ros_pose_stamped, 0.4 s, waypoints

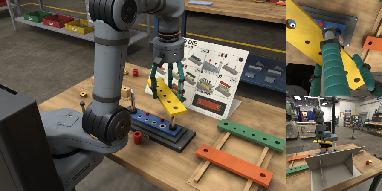R 403 -167 197, 1 0 -100, 79 -61 1, 82. Base. Camera -294 -560 686, 69 50 -53, 57 -82 -3
pose: {position: {x: 0.4026, y: -0.1669, z: 0.1972}, orientation: {x: 0.897, y: 0.442, z: 0.005, w: 0.005}}
gripper: {position: 0.0816}
base: {forward: 0.0000, left: 0.0000, turn_left: 0.000}

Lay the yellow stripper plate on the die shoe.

pose: {position: {x: 0.4155, y: -0.1069, z: 0.1950}, orientation: {x: 0.764, y: 0.646, z: 0.003, w: 0.002}}
gripper: {position: 0.0701}
